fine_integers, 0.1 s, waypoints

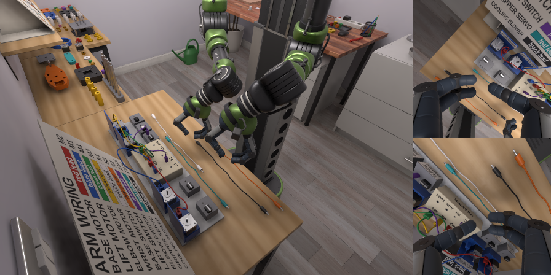R 395 82 913, 25 -1 -97, -78 59 -21, 18, tips 0 -18 130, 12 17 131, -12 17 131. L 428 312 1028, 28 10 -95, 60 -80 9, 17, tips 0 18 130, 12 -17 130, -12 -16 130. Base. Camera 722 606 1502, -43 -57 -70, -81 59 2
39470,8163,91336,-13235,26023,-1814,1813,0,-1800,12959,1151,1735,13065,-1152,1711,13071,42825,31152,102768,-29341,-9977,-4704,1732,0,1769,12952,1152,-1710,13028,-1152,-1634,13025,0,0,0

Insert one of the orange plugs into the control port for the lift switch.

35954,7837,91472,-17782,25381,-2659,1819,0,-1773,12988,1152,1707,13050,-1151,1685,13057,42787,31053,102845,-29341,-9971,-4685,1774,0,1790,12962,1151,-1673,12959,-1151,-1664,12973,9,17,1
